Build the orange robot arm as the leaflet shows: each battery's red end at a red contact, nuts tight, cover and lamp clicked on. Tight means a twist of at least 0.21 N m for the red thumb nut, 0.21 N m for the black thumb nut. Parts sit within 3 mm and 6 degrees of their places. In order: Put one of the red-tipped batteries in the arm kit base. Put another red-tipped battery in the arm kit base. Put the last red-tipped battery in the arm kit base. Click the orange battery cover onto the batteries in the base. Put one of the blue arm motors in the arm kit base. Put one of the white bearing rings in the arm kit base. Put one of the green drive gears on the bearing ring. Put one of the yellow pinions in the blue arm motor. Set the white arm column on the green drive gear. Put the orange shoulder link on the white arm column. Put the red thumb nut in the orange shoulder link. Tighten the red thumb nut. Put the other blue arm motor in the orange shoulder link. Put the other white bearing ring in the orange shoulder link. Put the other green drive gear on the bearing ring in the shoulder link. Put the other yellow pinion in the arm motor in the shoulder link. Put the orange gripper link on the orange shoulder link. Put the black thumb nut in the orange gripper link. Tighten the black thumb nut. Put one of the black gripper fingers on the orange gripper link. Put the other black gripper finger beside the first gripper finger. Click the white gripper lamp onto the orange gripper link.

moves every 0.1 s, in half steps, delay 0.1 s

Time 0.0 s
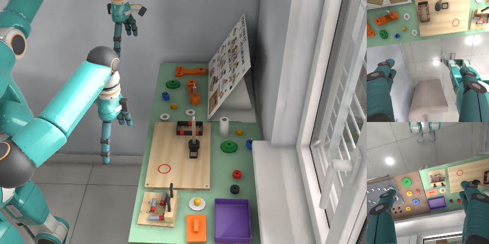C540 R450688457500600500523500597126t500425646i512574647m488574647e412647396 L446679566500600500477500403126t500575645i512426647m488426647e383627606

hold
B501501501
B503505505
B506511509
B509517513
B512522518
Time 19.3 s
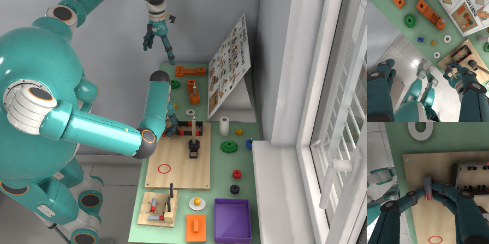C540 R473771558500600500600500496019t500482644i512517645m488519645e462717484 L471712603500600500566500425126t500575645i512426647m488426647e424662660

Rt500495501
Rt500501501i500498501m500498501
Rt500503501i500496501m500496501
hold
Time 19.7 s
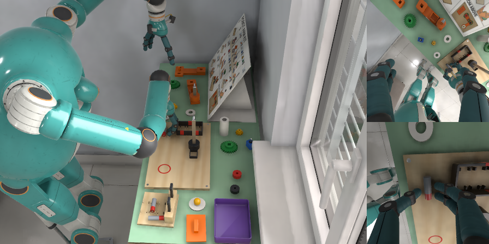C540 R473770558500600500600500496025t500478645i512521646m488521646e463717484 L470712603500600500566500425126t500575645i512426647m488426647e424662660

Rt500505500i500494500m500494500
Rt500506500i500494500m500494500
Rt500506500i500494500m500494500
Rt500506500i500494500m500494500
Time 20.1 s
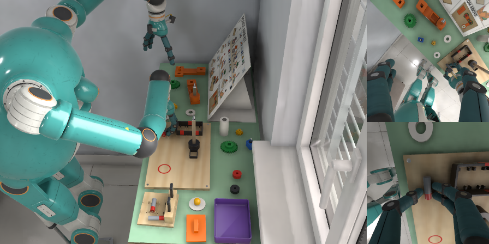C540 R473770558500600500600500496016t500483646i512515647m488516647e463717484 L470712603500600500566500425126t500575645i512426647m488426647e424662660

R500506498t500501499i500494499m500494499
R500506498t500504498i500497498m500497498
Rt500508497i500495498m500496498
R498504498t500511495i500494497m500494497
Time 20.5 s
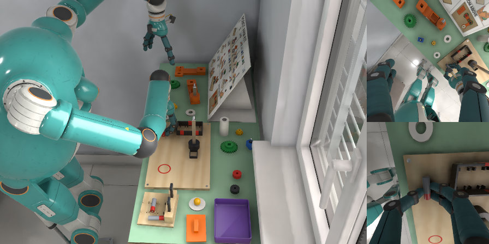C540 R473770558500600500600500496011t500484646i512512647m488512647e463717484 L471712603500600500566500425126t500575645i512426647m488426647e424662660

Rt500510496
hold
hold
R504486500
R510470503498500502500
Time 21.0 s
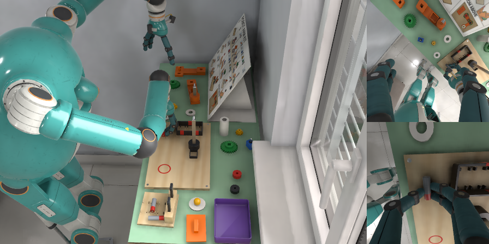C540 R473770558500600500600500496010t500486645i512512647m488512646e463717484 L471712603500600500566500425126t500575645i512426647m488426647e424662660

R537460508493502511500
R563460513488504521500
R567470515486506523500
R559484514488504521500
